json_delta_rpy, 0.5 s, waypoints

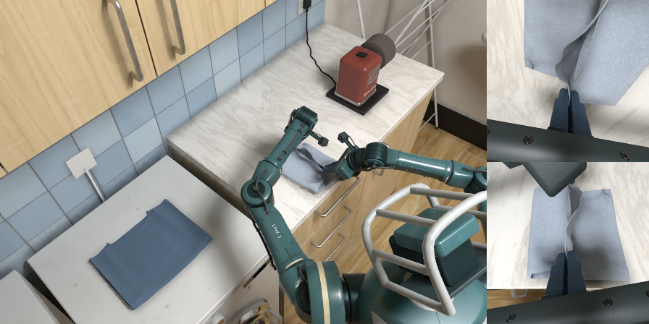R 545 113 958, 39 53 -75, 81 -59 1, 3. L 653 221 957, 30 14 -94, -71 69 -13, 3. Camera -328 339 2069, 64 4 -77, -2 -100 -7

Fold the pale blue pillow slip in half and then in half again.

{"right": {"position": {"x": 19.2, "y": -18.6, "z": -13.4}, "rotation": {"roll": 0.4, "pitch": -0.3, "yaw": 0.5}, "grip": 0.00}, "left": {"position": {"x": 18.2, "y": -17.6, "z": -13.6}, "rotation": {"roll": 1.1, "pitch": -2.7, "yaw": 0.0}, "grip": 0.00}}
